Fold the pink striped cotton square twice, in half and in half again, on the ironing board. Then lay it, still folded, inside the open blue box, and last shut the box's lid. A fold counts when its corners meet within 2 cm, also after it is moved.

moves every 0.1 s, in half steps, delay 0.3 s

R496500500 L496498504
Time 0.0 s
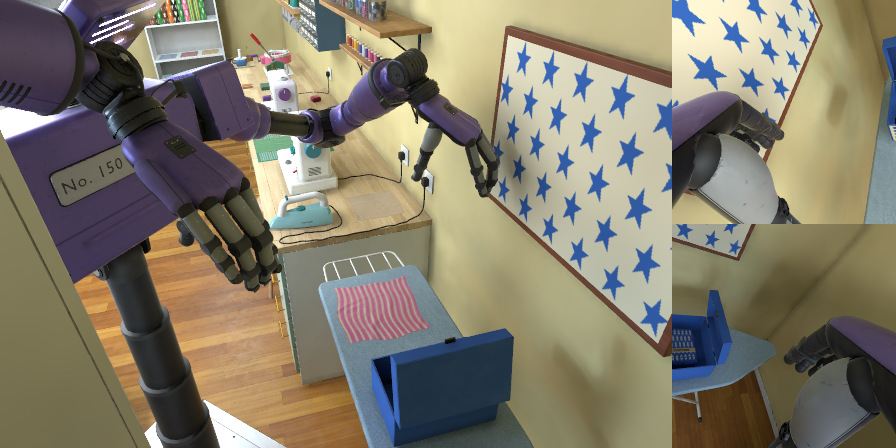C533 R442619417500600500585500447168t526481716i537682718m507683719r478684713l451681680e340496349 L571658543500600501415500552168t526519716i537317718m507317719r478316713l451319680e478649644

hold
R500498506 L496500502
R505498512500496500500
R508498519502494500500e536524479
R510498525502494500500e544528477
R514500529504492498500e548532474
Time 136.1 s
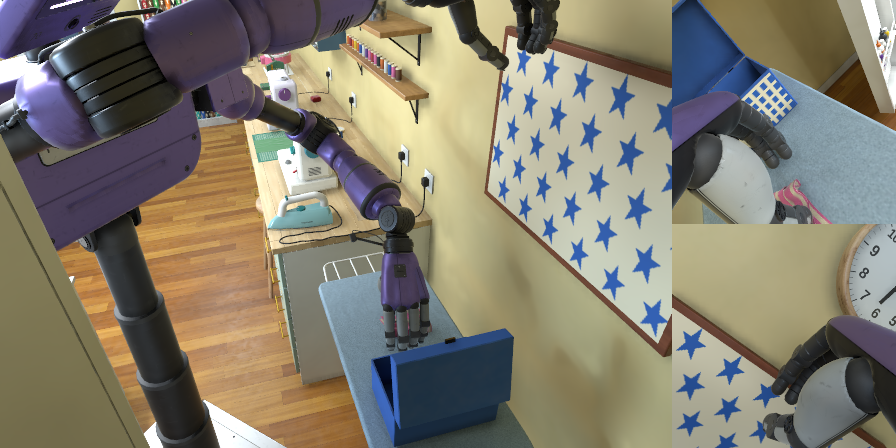C533 R584557491551585512583447520031t526554718i537610719m507610719r478611713l452614691e423534398 L526758498500600494501506600080t526471718i537365720m507365719r478365713l452361691e469650635

L493500513
L491500513
L489500513
L489500513t500501499
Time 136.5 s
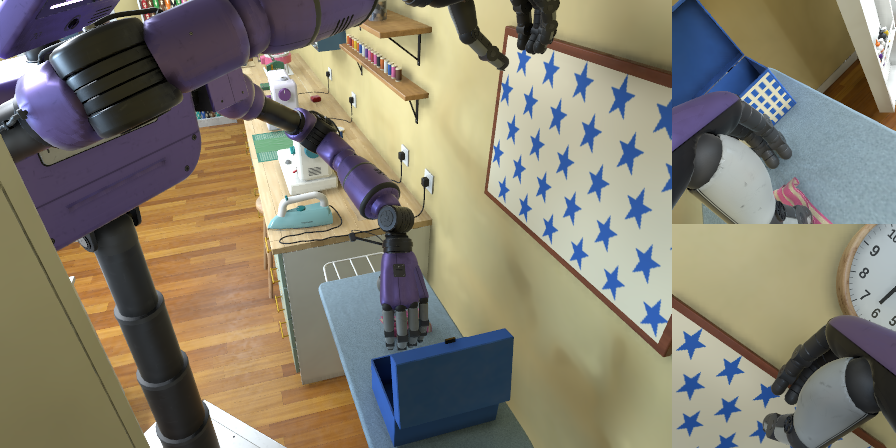C533 R584557491551585512583447520031t526554718i537610719m507610719r478611713l452614691e423534398 L525758500500600494501506600080t526471718i537365720m507365719r478365713l452361691e468650636

L491500513
L491500513
L491500511
L493498509
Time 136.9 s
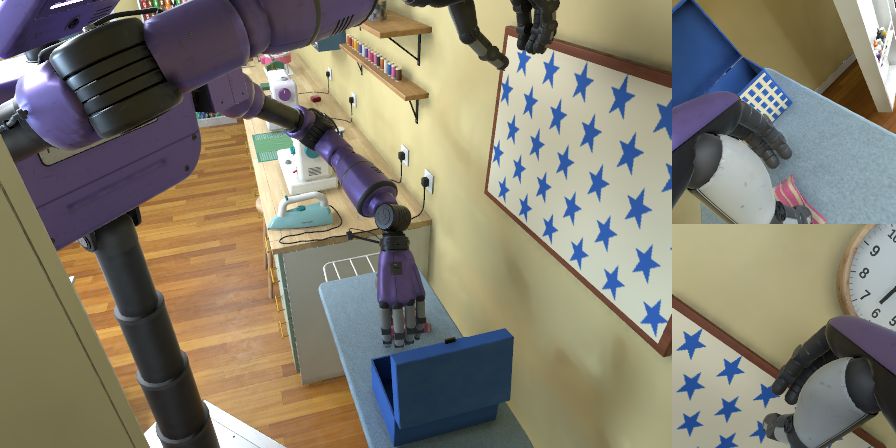C533 R584557491551585512583447520031t526554718i537610719m507610719r478611713l452614691e423534398 L523758502500600494500506600080t526471717i537365720m507365719r478365713l452361691e467648639

Lt500500501
hold
L498500500
hold
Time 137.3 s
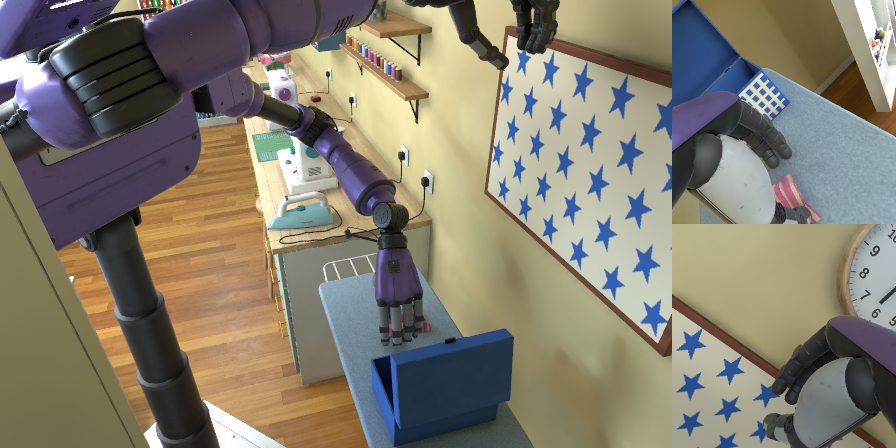C533 R584557491551585512583447520031t526554718i537610719m507610719r478611713l452614691e423534398 L522758504500600494500506600081t526472717i537365720m507365719r478365713l452361691e467647640

hold
L494500506
L491500511
L489500513
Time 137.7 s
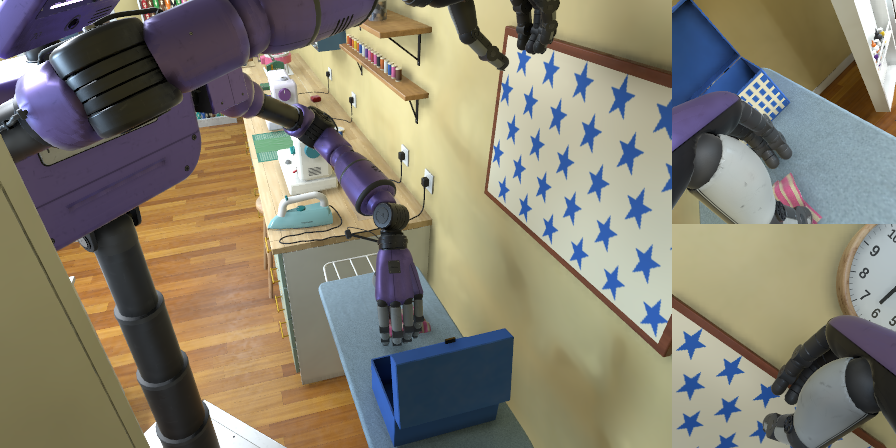C533 R584557491551585512583447520031t526554718i537610719m507610719r478611713l452614691e423534398 L522758504500600495501505600081t526472718i537365720m507365719r478365713l452361691e467647640

L489500511
L489500511
L489500511t501500499
L489500513
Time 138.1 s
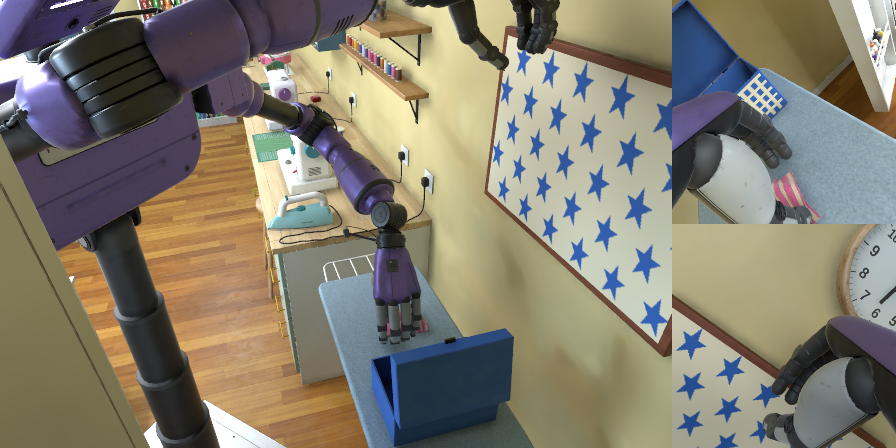C533 R584557491551585512583447520031t526554718i537610719m507610719r478611713l452614691e423534398 L520758506500600494501506600080t526471718i537365720m507365719r478365713l452361691e466645642

L491498513
L494484506
L498468500500498500500t500500501
L506462496500490500500
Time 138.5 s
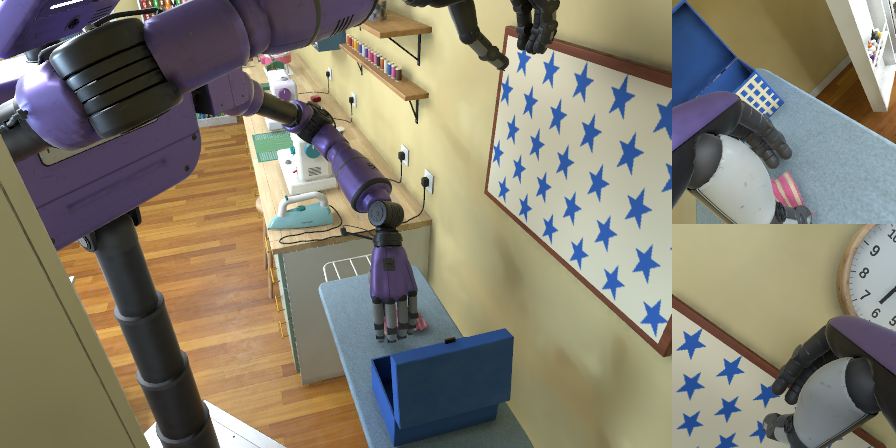C533 R584557491551585512583447520031t526554718i537610719m507610719r478611713l452614691e423534398 L519758508500600494500506600080t526471717i537365720m507365719r478365713l452361691e465644644

L513464491500484500500
L517470489500480500500
L517476489500478500500
L510486493
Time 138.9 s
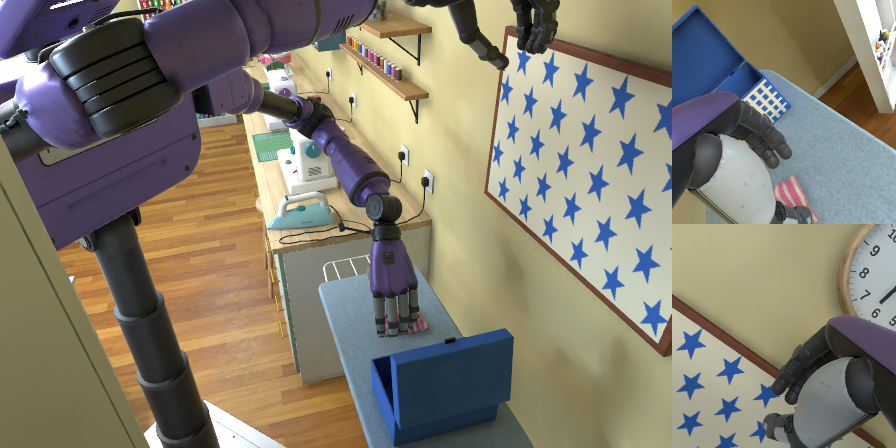C533 R584557491551585512583447520031t526554718i537610719m507610719r478611713l452614691e423534398 L521750506501600494491506599080t526471718i537365720m507365719r478365713l452361691e466640646

hold
L496498500500500498500
L496498502
hold
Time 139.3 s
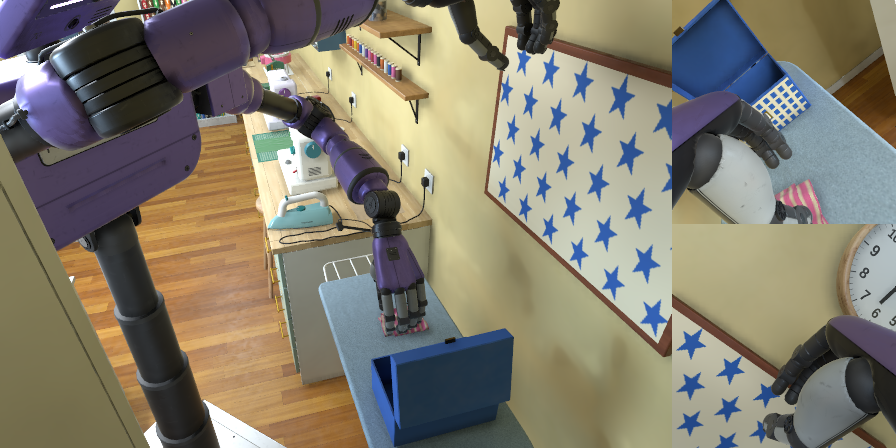C533 R584557491551585512583447520031t526554718i537610719m507610719r478611713l452614691e423534398 L523748505501600494483506598080t526471718i537365720m507365719r478365713l452361691e465640646

hold
L498504506500506500500
L497508510500510500500
L497510514500514500500
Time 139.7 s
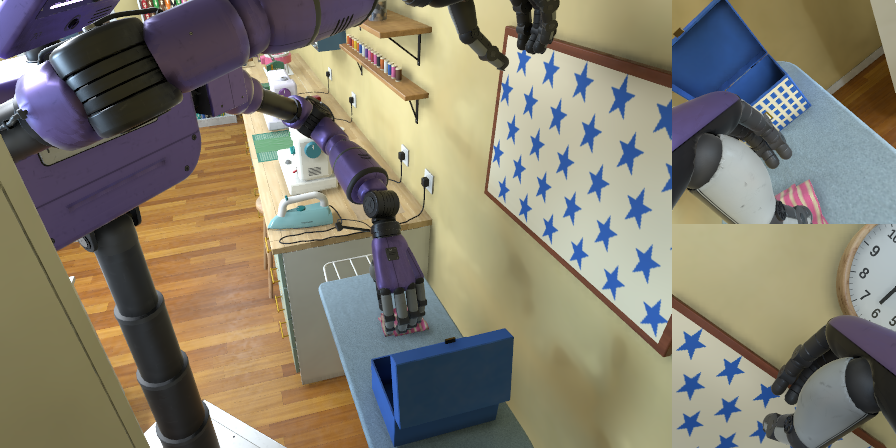C533 R584557491551585512583447520031t526554718i537610719m507610719r478611713l452614691e423534398 L523748505501600494483506598080t526471718i537365720m507365719r478365713l452361691e465640646

L495514518500516500500
L497516518500516500500
L497516514500514500500
L497520510500508502500
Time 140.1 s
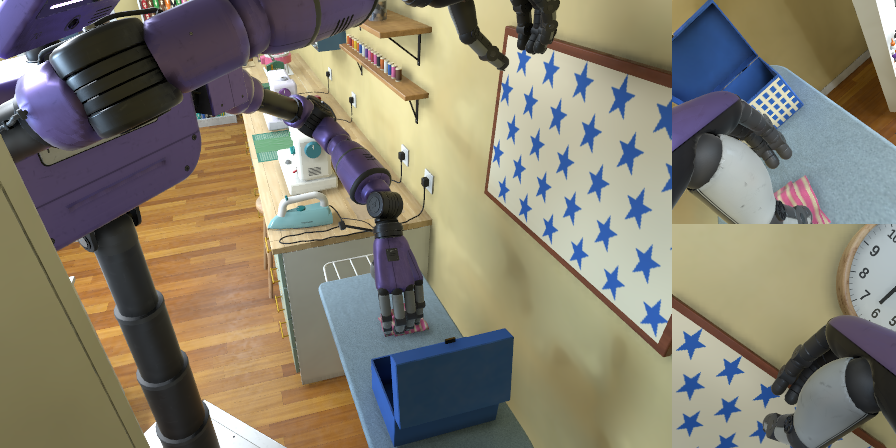C533 R584557491551585512583447520031t526554718i537610719m507610719r478611713l452614691e423534398 L523751507501600494494506600080t526471718i537365720m507365719r478365713l452361691e467639646

L494528506500504502500
L494526502
L496518502
L498508502
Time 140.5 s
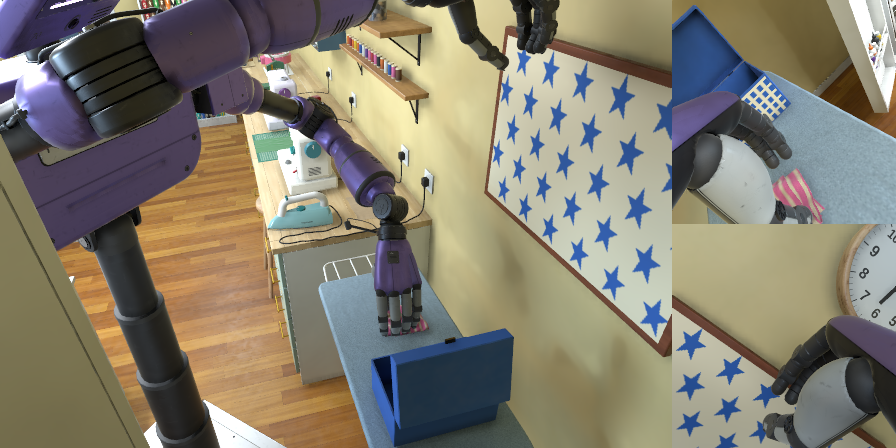C533 R584557491551585512583447520031t526554718i537610719m507610719r478611713l452614691e423534398 L522756509499600493503507600080t526471718i537365720m507365719r478365713l452361691e467642644

hold
L494498498
L490500495t500501500
L488500495
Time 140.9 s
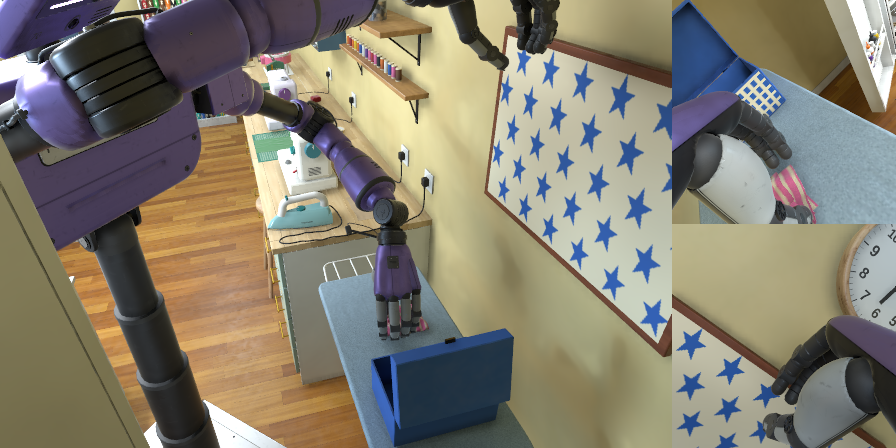C533 R584557491551585512583447520031t526554718i537610719m507610719r478611713l452614691e423534398 L522758509499600494502506600080t526471718i537365720m507365719r478365713l452361691e466643643

L490498497
L494488498
L496476498t501500499
L499472492
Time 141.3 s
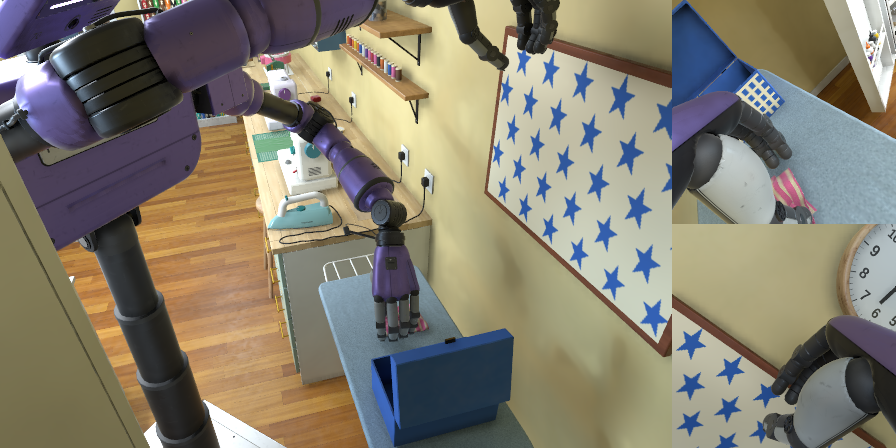C533 R584557491551585512583447520031t526554718i537610719m507610719r478611713l452614691e423534398 L520758508500600494502506600081t526472718i537365720m507365719r478365713l452361691e466644643

L501474482
L504480478t500500501
L504484478t500500501
L501490488
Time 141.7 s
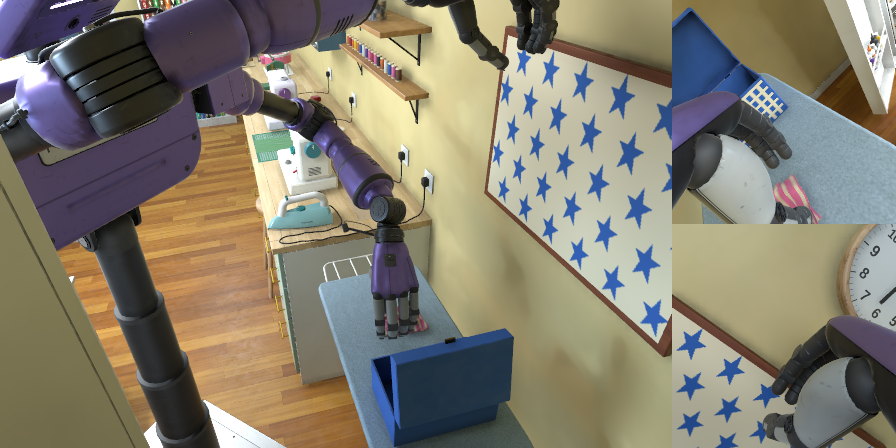C533 R584557491551585512583447520031t526554718i537610719m507610719r478611713l452614691e423534398 L520753505500600494502506600081t527472717i537365720m507365719r478365713l452361691e467642643

L498496498
hold
L498498502500500498500
L498498502
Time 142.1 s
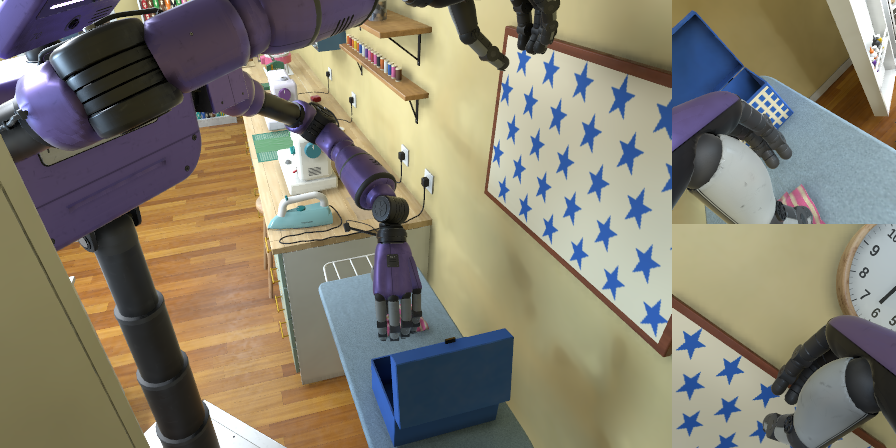C533 R584557490551585512583447520031t526554718i537610719m507610719r478611713l452614691e423534398 L521751502499600494502506600081t527472718i537365720m507365719r478364713l452361691e468644641

hold
L498502502
L496510500
L494520500
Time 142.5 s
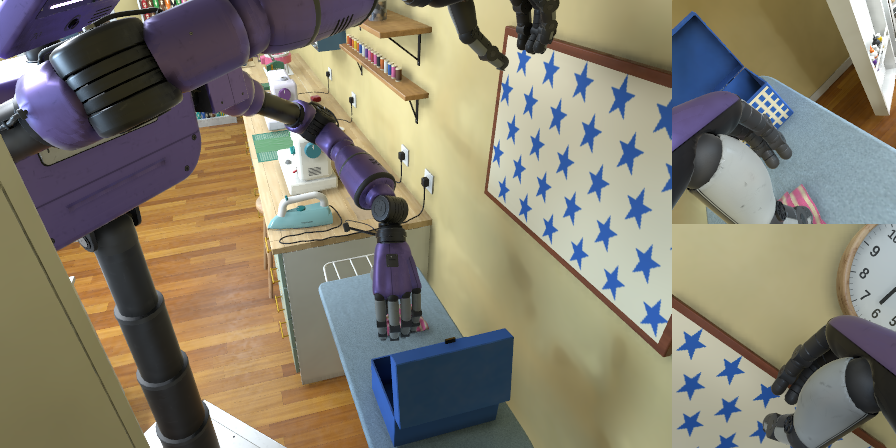C533 R584557491551585512583447520031t526554718i537610719m507610719r478611713l452614691e423534398 L521751502500600495502505600081t527472718i537365720m507365719r478364713l452361691e468643641

L494526500
L496524500
L496518500
L496514502
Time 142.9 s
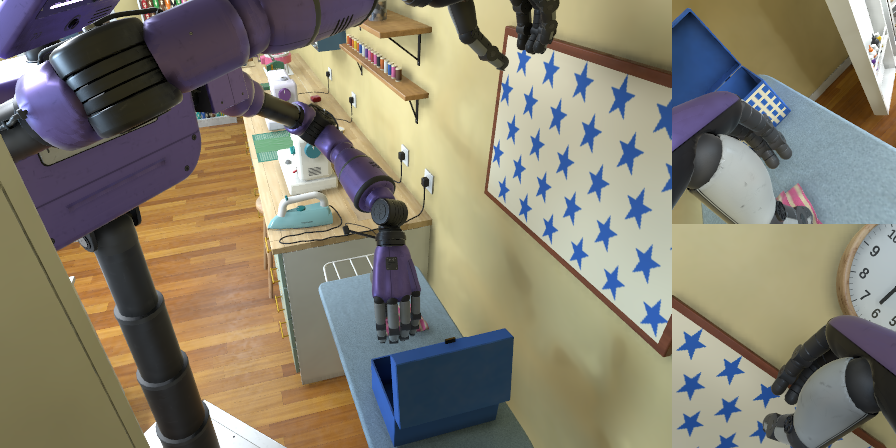C533 R584557491551585512583447520031t526554718i537610719m507610719r478611713l452614691e423534398 L520755502500600495502505600081t527472718i537365720m507365719r478364713l452361691e468646640

L492508507
L489502509
L489502509
L489500511
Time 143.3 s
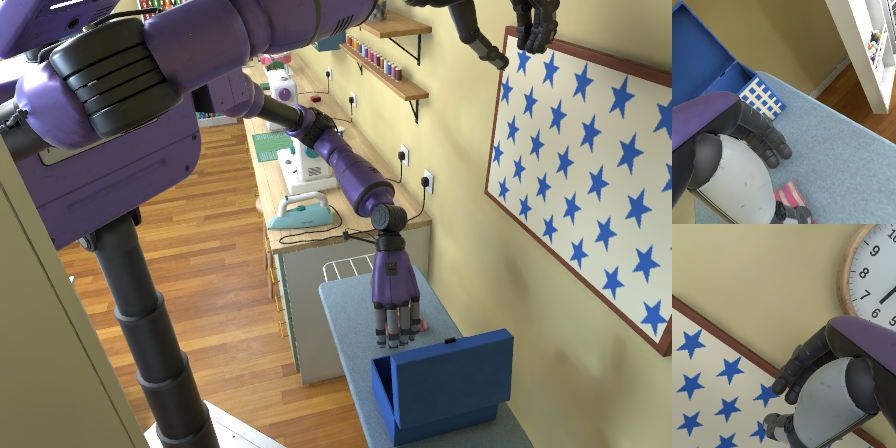C533 R584557491551585512583447520031t526554718i537610719m507610719r478611713l452614691e423534398 L520759502500600495502505600080t526471718i537365720m507365719r478364713l452361691e467647639

L489500511
L489500509t501501500
hold
L496498504
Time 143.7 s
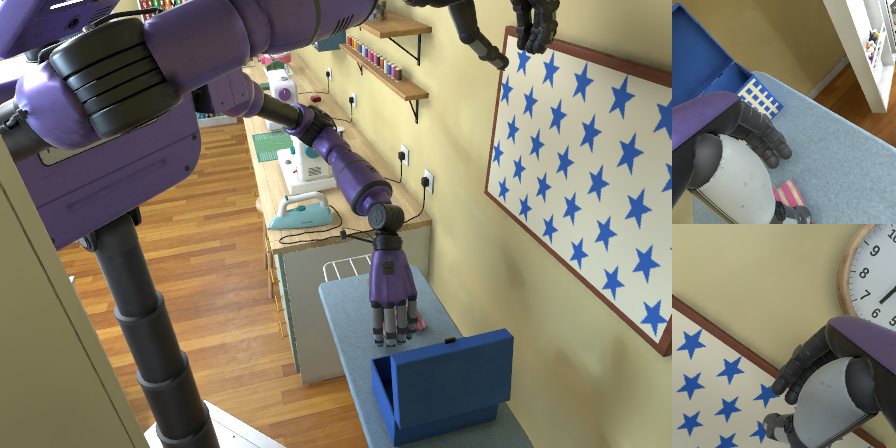C533 R584557491551585512583447520031t526554718i537610719m507610719r478611713l452614691e423534398 L518759504500600495502505600079t525471718i537365720m507365719r478364713l452361691e466646641

L498486504t502501500
L502472502498498500500
L518464501500488500500t500501500
L532464500500478502500t499500500
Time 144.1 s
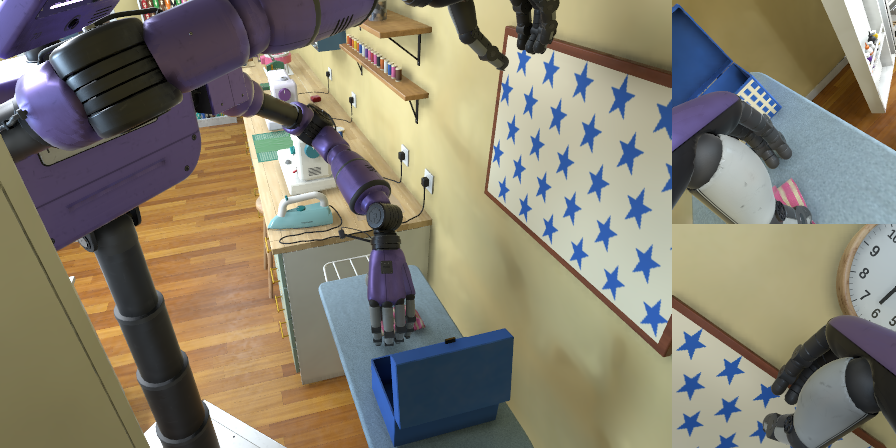C533 R584557491551585512583447520031t526554718i537610719m507610719r478611713l452614691e423534398 L517758504500600495502505600080t526471718i537365720m507365719r478364713l452361691e466645642

L540466499500474502500
L542472501500472500500
L538476499500474498500
L528482500500480498500
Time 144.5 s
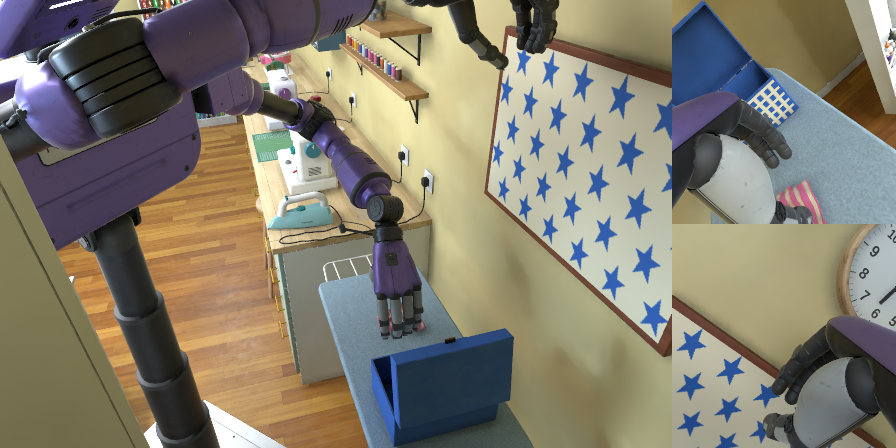C533 R583557491551585512583447520031t526554718i537610719m507610719r478611713l452614691e423534398 L524750504500600495488505599081t526472718i537365720m507365719r478364713l452361691e467642644

L514488501500490496500
L502494502
hold
hold
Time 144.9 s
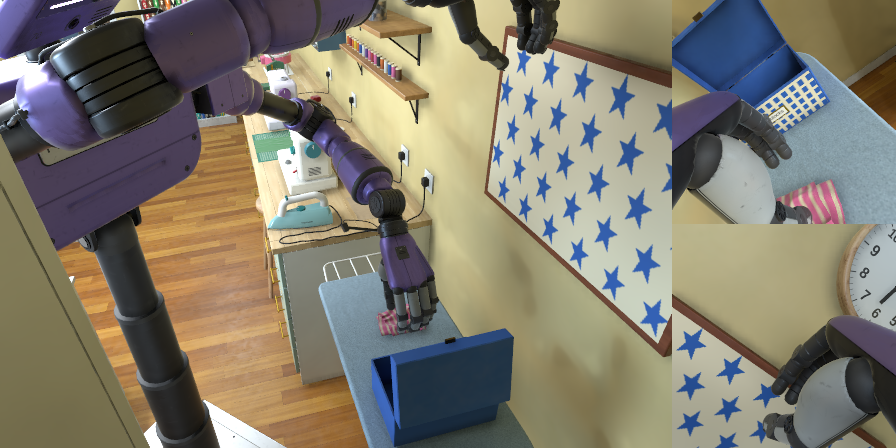C533 R584557491551585512583447520031t526554718i537610719m507610719r478611713l452614691e423534398 L531746504501600495473505596081t526472718i537365720m507365719r478364713l452361691e466642644

L498500504500492500500t500495500i500505500m500505500r500504500l500503500
L499502508500484500500i500503500m500502500l500505500
L497502514500478500500t501485498i500508499m500504499
L497502516500472500500t500497500i500502500
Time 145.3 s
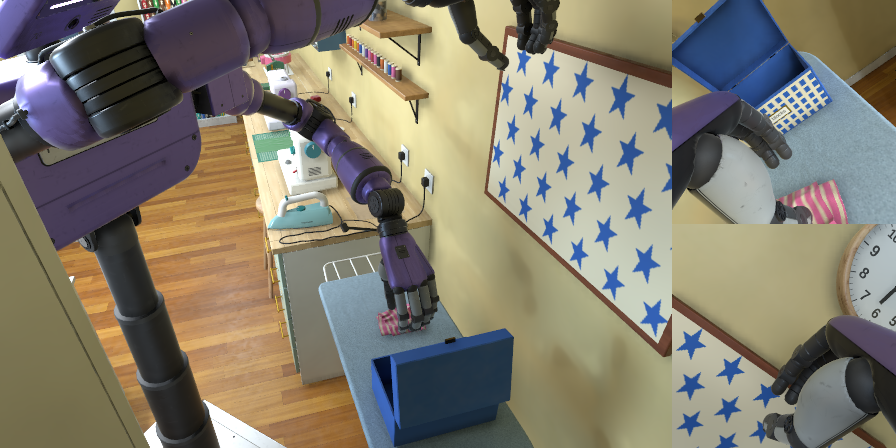C533 R584557491551585512583447520031t526554718i537610719m507610719r478611713l452614691e423534398 L531746504502600495471506595079t526471718i537366720m507366719r478365713l452361691e465642645

L497502518502468500500t501489498i500507499m500505499
L497504518502468500500t499506501i500498501m500500501
L499504518504466500500
L497504518504466500500i500497500
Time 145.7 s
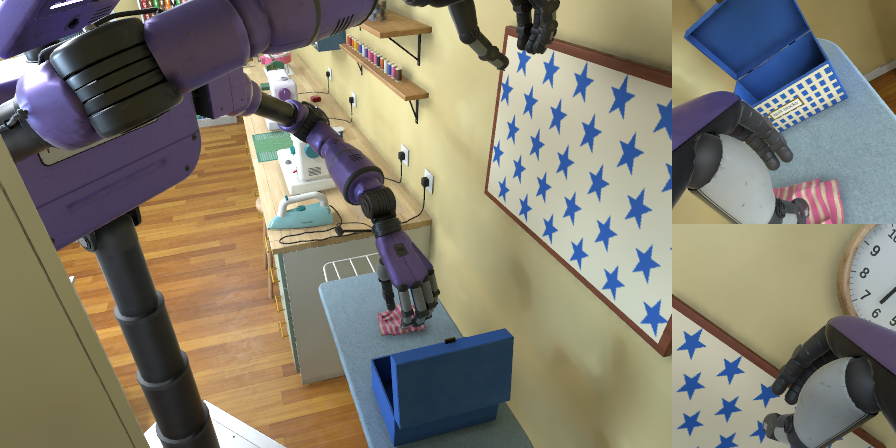C533 R584557491551585512583448520031t526554718i537610719m507610719r478611713l452614691e423534398 L531746507502600495448506585060t527459717i537374719m507371718r478368713l452365691e458646647

L497504518504466500500
L497504518504466500500
L499504516504466502500
L499504516504466502500
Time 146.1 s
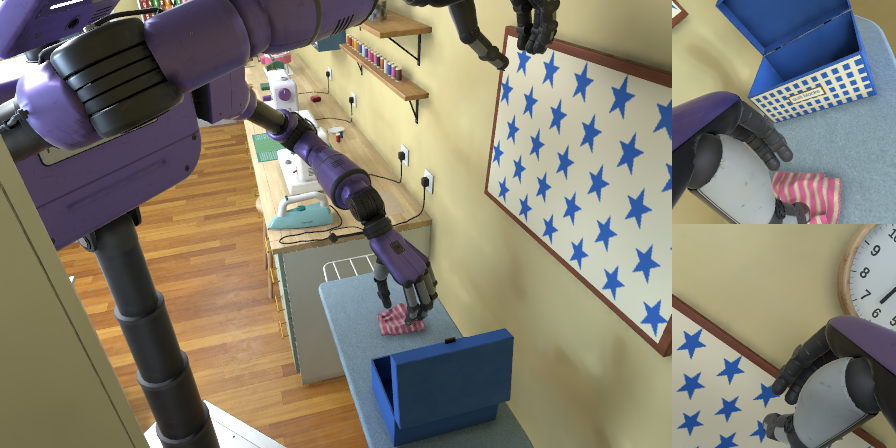C533 R584557491551585512583448520031t526554718i537610719m507610719r478611713l452614691e423534398 L532747511503600495427505568070t526466718i537370719m507370720r478368713l452365691e445657646

L499504516506466500500
L497504516506466500500
L497502516504466500500
L499502518504466502500
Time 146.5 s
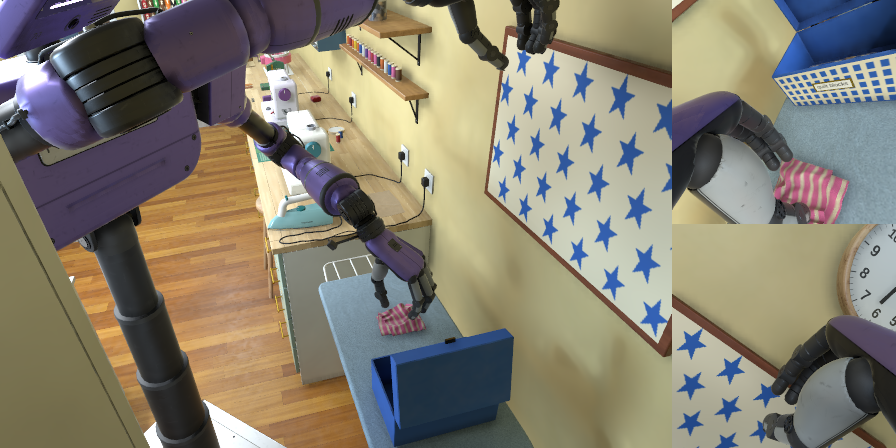C533 R584557491551585512583448520031t526554718i537610719m507610719r478611713l452614691e423534398 L533748515503600496411504545070t526466718i537370719m507370720r478368713l452365691e433669640

L499504516504468502500
L499504514504468502500
L497506514506470502500
L497508512504472502500
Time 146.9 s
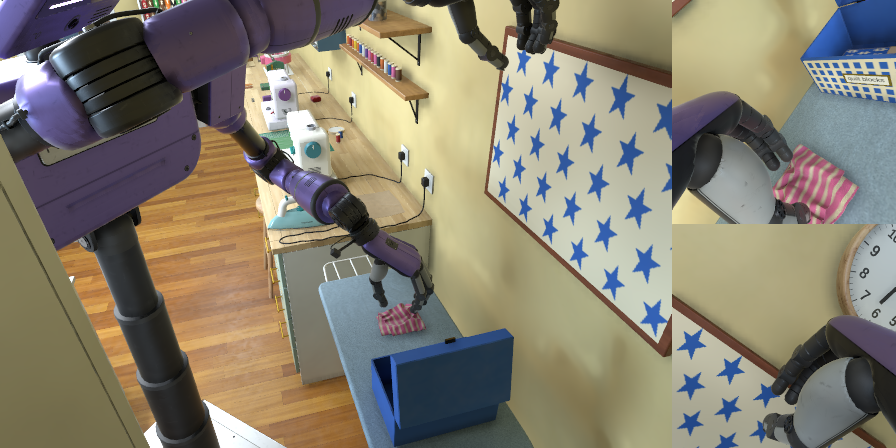C533 R584557491551585512583448520031t526554718i537610719m507610719r478611713l452614691e423534398 L533748518503600497403503523070t526466718i537370719m507370720r478368713l452365691e423679630

L497516510504476500500
L495524510504480500500
L493532509504486502500
L494536504502490500500e513518461
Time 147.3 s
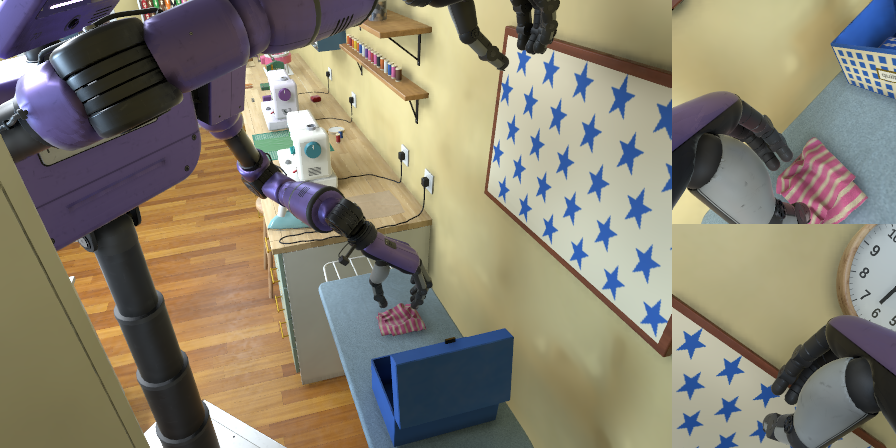C533 R584557491551585512583448520031t526554718i537610719m507610719r478611713l452614691e423534398 L534750522503600499400503500070t526466718i537370719m507370720r478368713l452365691e417687620

L494534502
L496524502
L500512500500506500500
L502502498500510500500
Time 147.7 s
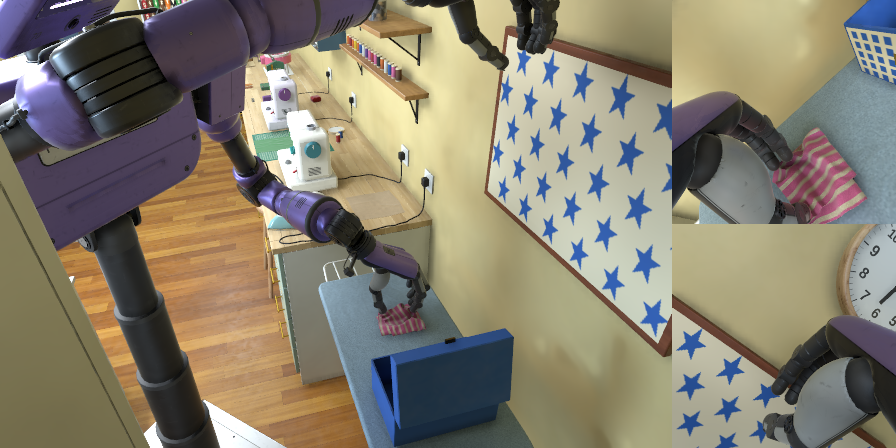C533 R584557491551585512583447520031t526554718i537610719m507610719r478611713l452614691e423534398 L533757523502600500400502492070t526466718i537370719m507370720r478368713l452365691e414690616

L502504500500512500500t501500500
L502502498500512500500
L502502498500512498500t500498500
L502502500500514498500
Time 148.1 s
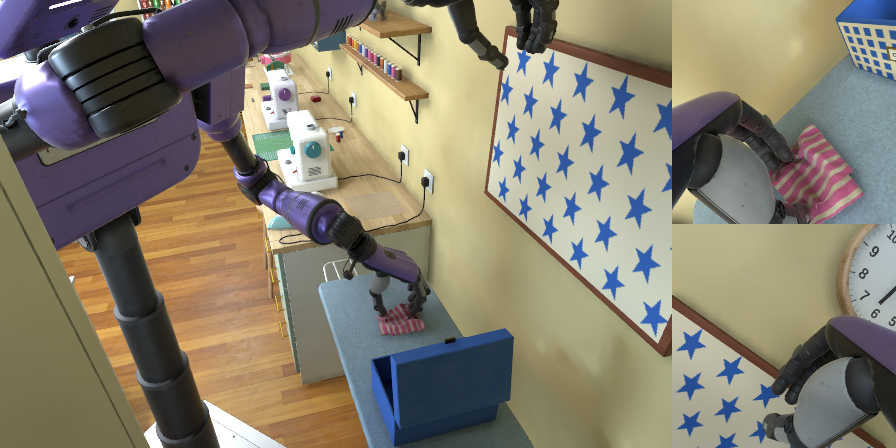C533 R583557491551585512583447520031t526554718i537610719m507610719r478611713l452614691e423534398 L533759522502600500400502498071t526468718i537370719m507370720r478368713l452365691e416688618

L502502498498514498500
L504502498498512498500
L504500500498512498500t500497499
L502498500498512498500
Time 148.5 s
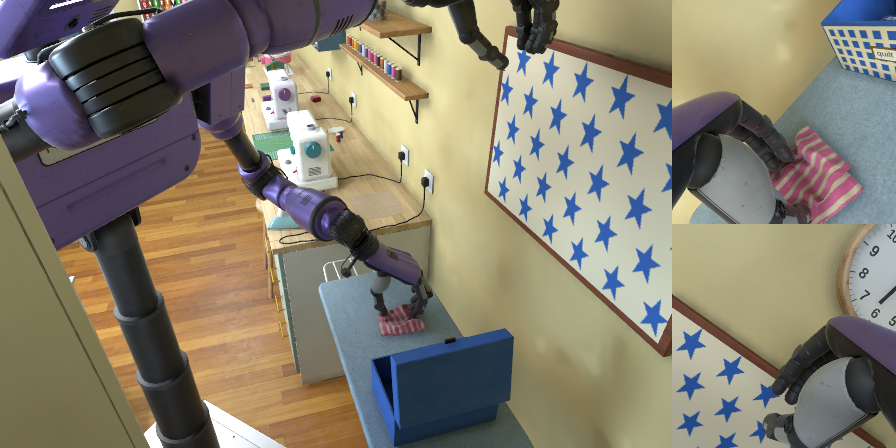C533 R583557491551585512583447520031t526554718i537610719m507610719r478611713l452614691e423534398 L534759521501600501400501508071t527467718i537370719m507370720r478368713l452365691e420685622

L500484498498510498500
L498468496500508498500
L497456492500514498500t499501500
L497454488500520498500
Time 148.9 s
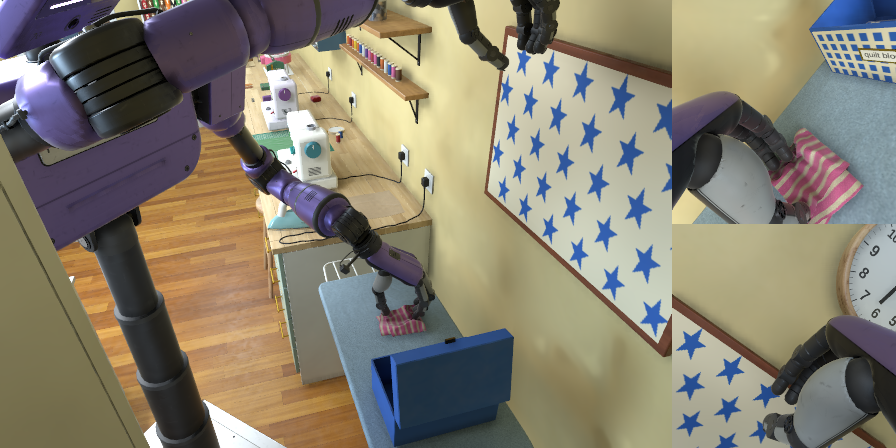C533 R584557491551585512583447520031t526554718i537610719m507610719r478611713l452614691e423534398 L535758520501600500402501517068t527465717i537370719m507370720r478368713l452365691e423682626

L497468484498526500500e562470517
L499482482498532502500t500501501
L501490484498532502500
L499488482498530500500
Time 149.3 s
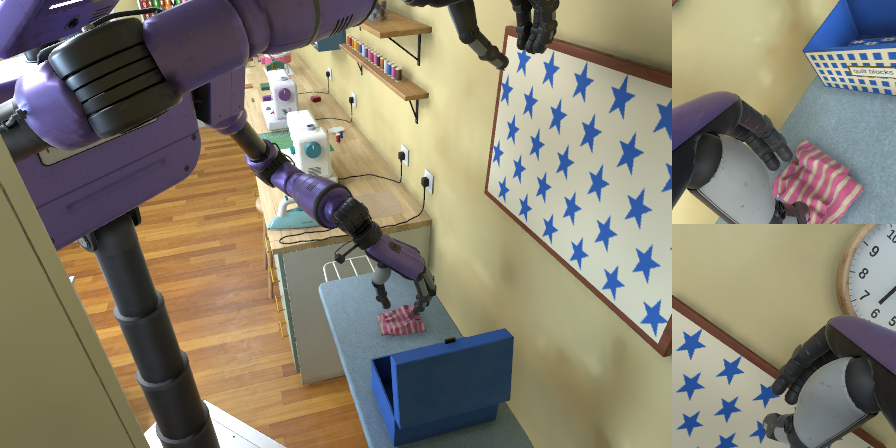C533 R583557491551585512583447520031t526554718i537610719m507610719r478611713l452614691e423534398 L535749517502600500406502535069t526465717i537370719m507370720r478368713l452365691e429676632

L497488484496526500500
L497488486496524500500
L497490488496520500500
L499492492498516500500
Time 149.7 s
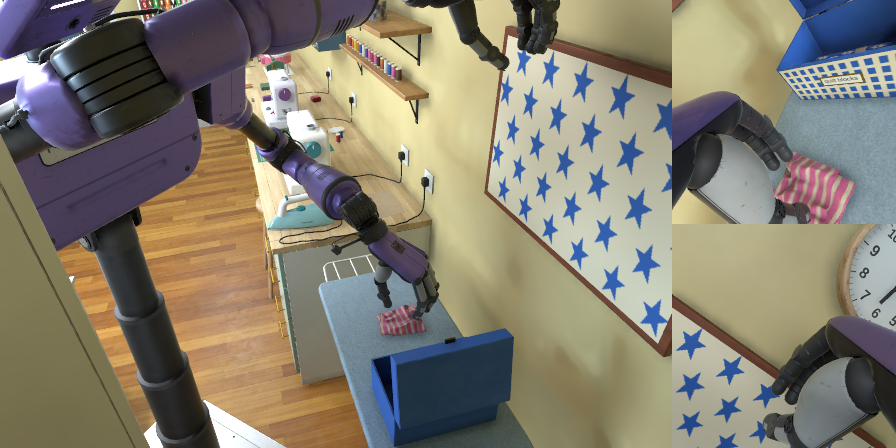C533 R584557491551585512583447520031t526554718i537610719m507610719r478611713l452614691e423534398 L535748513502600500415501553070t526466718i537370719m507370720r478368713l452365691e439667638

L500496496
hold
hold
hold
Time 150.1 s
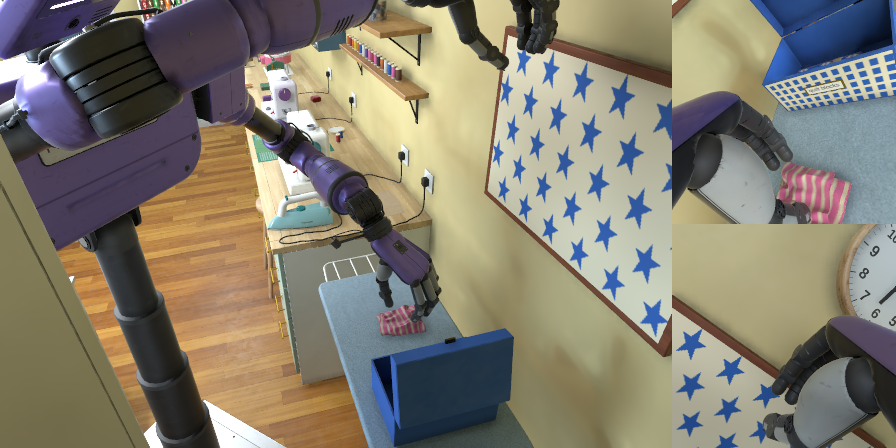C533 R584557491551585512583447520031t526554718i537610719m507610719r478611713l452614691e423534398 L535746511502600500423501564070t526466718i537370719m507370720r478368713l452365691e445662641

hold
hold
hold
L498498500
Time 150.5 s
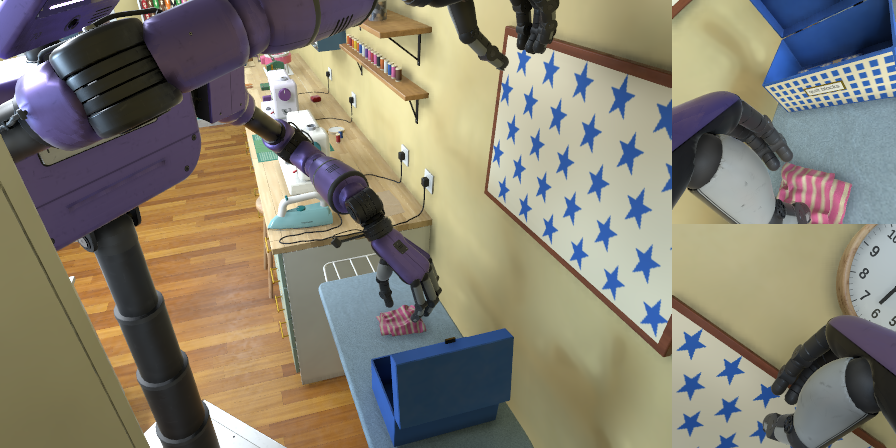C533 R584557491551585512583447520031t526554718i537610719m507610719r478611713l452614691e423534398 L535746511502600499422502563070t526466718i537370719m507370720r478368713l452365691e445662641

hold
hold
hold
L494500502498502498500t500495500i500503501m500505500r500505500l500504500
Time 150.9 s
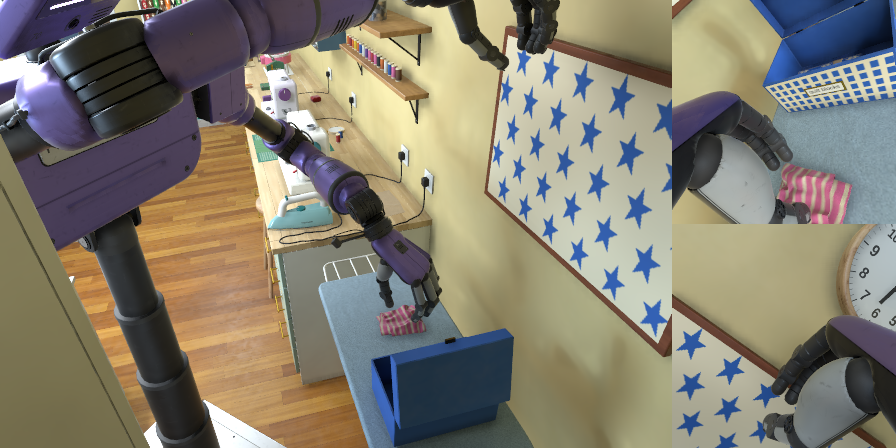C533 R584557491551585512583447520031t526554718i537610719m507610719r478611713l452614691e423534398 L535746510501600499422502563070t526466718i537370719m507370720r478368713l452365691e445663641

L490502505498504498500t500487500i500511501m500513500r500513500l500511500
L487502509498506498500i500512500m500513500r500513500l500511500
L485502509498508496500t500488500i500514500m500513500r500513500l500512500
L483504511498508496500t500489500i500514500m500513500r500513500l500512500
L479506514498510496500t500489500i500513500m500513500r500513500l500513500
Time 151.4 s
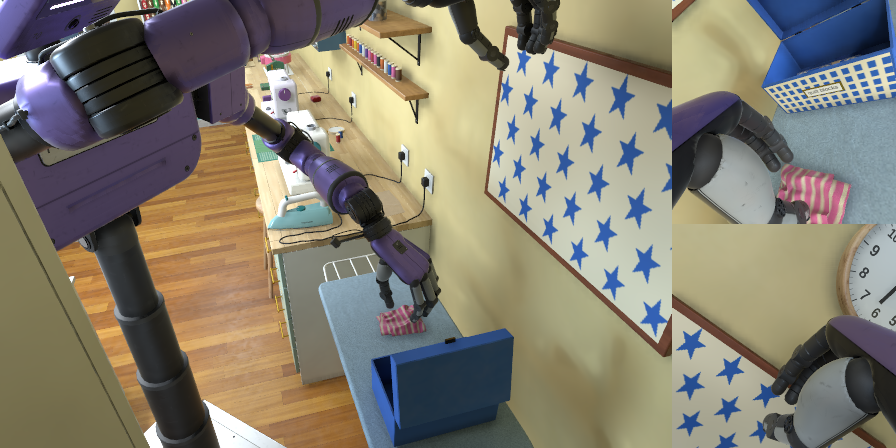C533 R584557491551585512583447520031t526554718i537610719m507610719r478611713l452614691e423534398 L534746511502600498424503565053t526458718i537378720m507379720r478377713l452373691e444661643

L475508516496512494500t500489499i500509499m500512499r500512499l500513500
L473508516496514494500t500491499i500507499m500506499r500506499l500506500
L471508516496514494500t500496500i500505500m500503500r500504500l500505500
L473506516496514494500t500498500i500503500m500501500
